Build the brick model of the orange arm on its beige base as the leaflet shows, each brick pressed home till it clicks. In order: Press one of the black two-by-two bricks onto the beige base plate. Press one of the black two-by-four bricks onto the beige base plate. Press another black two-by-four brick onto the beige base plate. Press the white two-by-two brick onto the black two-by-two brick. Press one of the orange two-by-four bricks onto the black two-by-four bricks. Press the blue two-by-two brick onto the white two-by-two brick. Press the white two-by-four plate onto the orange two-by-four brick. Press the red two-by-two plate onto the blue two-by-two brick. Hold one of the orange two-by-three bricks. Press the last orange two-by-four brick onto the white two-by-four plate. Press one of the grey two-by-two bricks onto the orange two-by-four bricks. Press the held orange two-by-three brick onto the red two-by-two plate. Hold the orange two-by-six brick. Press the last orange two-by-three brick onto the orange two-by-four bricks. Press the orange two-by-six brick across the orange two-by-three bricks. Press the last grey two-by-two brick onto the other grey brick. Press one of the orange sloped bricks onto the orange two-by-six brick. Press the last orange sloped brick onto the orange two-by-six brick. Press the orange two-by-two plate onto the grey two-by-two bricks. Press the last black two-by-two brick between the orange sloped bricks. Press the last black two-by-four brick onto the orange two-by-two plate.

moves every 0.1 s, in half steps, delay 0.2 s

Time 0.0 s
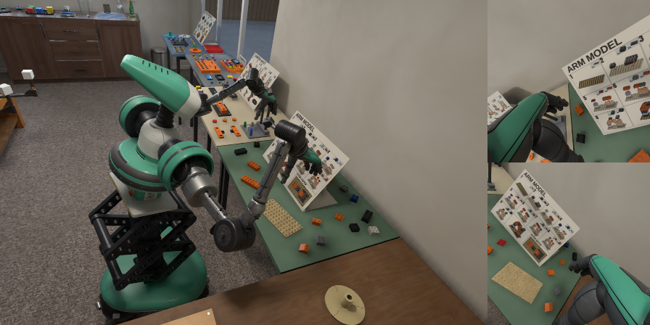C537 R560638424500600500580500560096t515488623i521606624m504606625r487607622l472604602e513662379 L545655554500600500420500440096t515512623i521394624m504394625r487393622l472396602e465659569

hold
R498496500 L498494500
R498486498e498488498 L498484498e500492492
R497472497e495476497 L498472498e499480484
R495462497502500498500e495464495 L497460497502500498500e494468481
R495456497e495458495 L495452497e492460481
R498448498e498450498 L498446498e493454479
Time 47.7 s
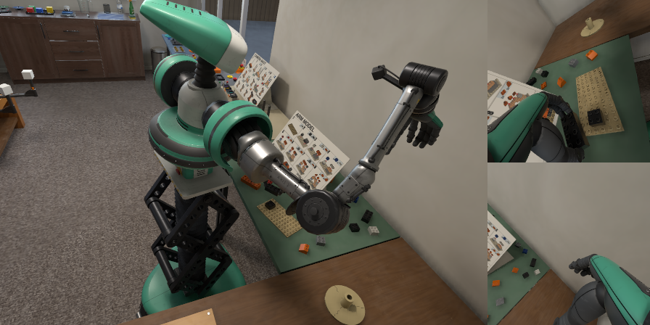C537 R613588401500600500583500555096t515488623i521606624m504606625r487607622l472604602e557608356 L559702469499600501420499560058t515491625i524419625m506418625r490458556l478458551e479662541

L538510437500522498500
L538510439500520498500
L535510443500518498500
L530514451498516500500
L526518458498514500500e536484466
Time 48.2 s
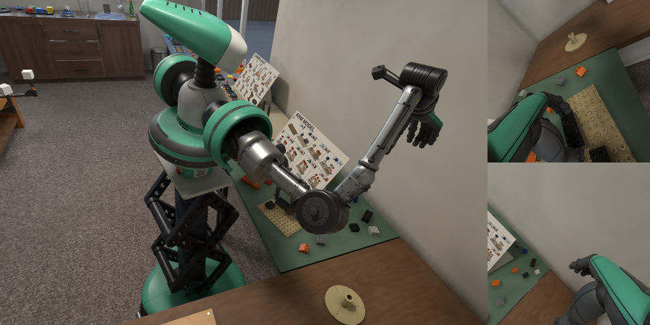C537 R613588401500600500583500555096t515488623i521606624m504606625r487607622l472604602e557608356 L569705452500600501433499575058t515491625i524419625m506418625r490458556l478458551e492660528

L522520467500510498500e532480477
L514520479
L510516488e515488493
L505512493498500500500
L502506498e509492502
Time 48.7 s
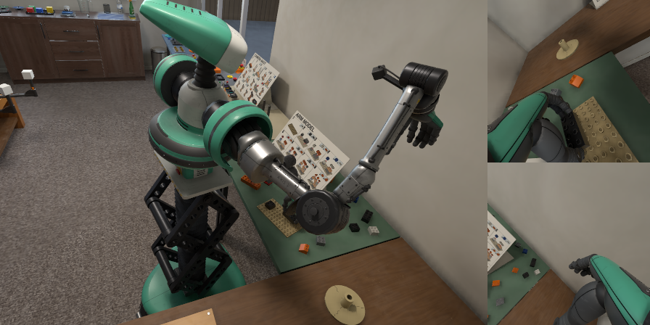C537 R613588401500600500583500555096t515488623i521606624m504606625r487607622l472604602e557608356 L574710444500600501439499580058t515491625i524419625m506418625r490458556l478458551e500656522

hold
L500500500
hold
hold
hold
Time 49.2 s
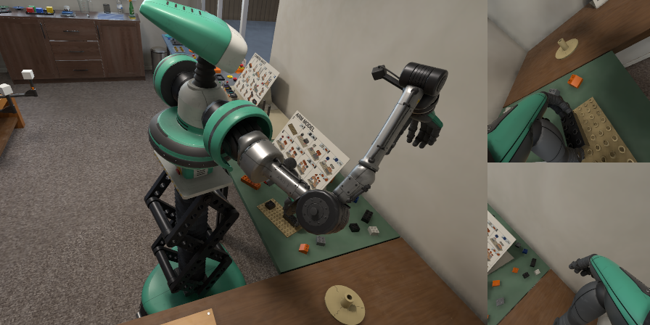C537 R613588401500600500583500555096t515488623i521606624m504606625r487607622l472604602e557608356 L574711444500600500439500580058t515491625i524419625m506418625r490458556l478458551e501655522

hold
Lt503467494m500515497r500499500
hold
hold
L500498498
L499498496500500502500e508492500
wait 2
L500500500
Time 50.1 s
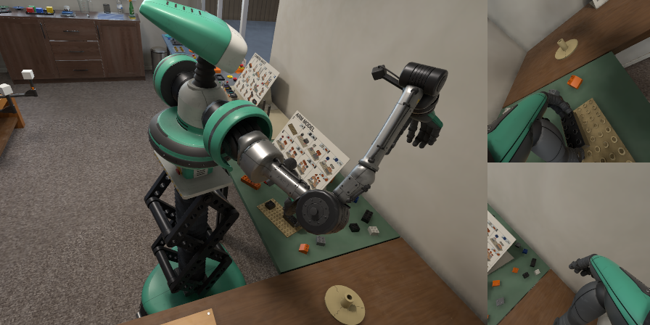C537 R613588401500600500583500555096t515488623i521606624m504606625r487607622l472604602e557608356 L574711443499600501440499580058t515491625i524419625m506418625r490457556l478458551e502654522

L502502500e507492505
L500504500
L500506502
L500504502
L500502500
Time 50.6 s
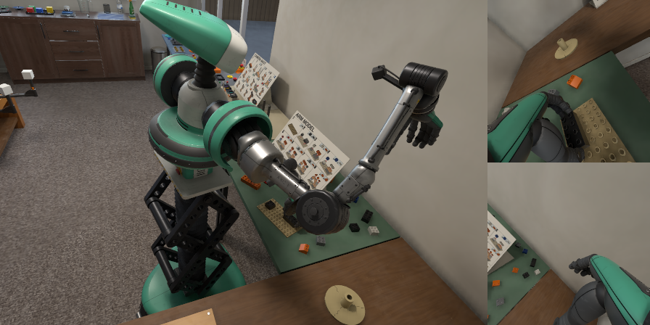C537 R613588401500600500583500555096t515488623i521606624m504606625r487607622l472604602e557608356 L575712443499600501439499580058t515491625i524419625m506418625r490457556l478458551e503653522

L500502500
L500504500
L500504500
L500506500
L500508500
L500510500
hold
L498512500
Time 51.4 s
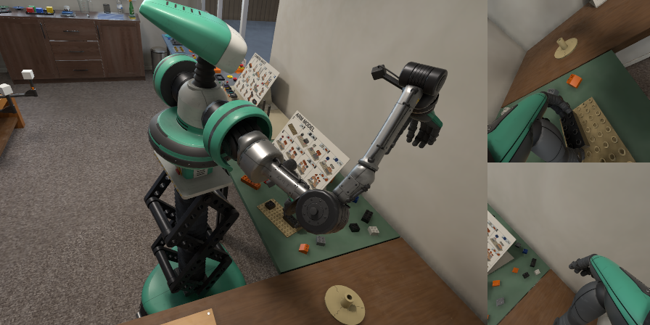C537 R612588401500600500583500555096t515488623i521606624m504606625r487607622l472604602e557608356 L575713443499600500440499580058t515492625i524420625m506419625r490457556l478458551e503653522

L498514500
L498516500
L498518500i498516498m500513498
L498520502
L498520502
L498520502500500502500i499515498m500514497
hold
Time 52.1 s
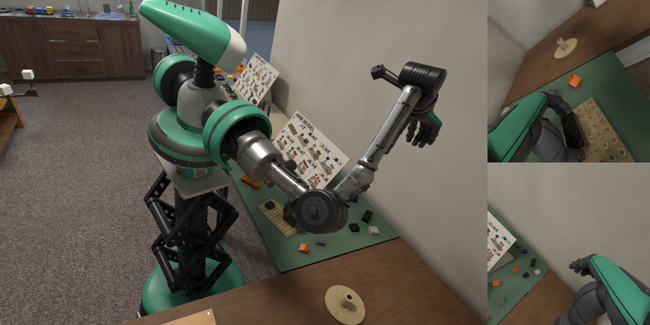C537 R612588401500600500583500555096t515488623i521606624m504606625r487607622l472604602e557608356 L575713443500600500440500580058t515492624i523420625m506420625r490457556l478458551e503653522

L502500500500500500500
L500500500
hold
hold
hold
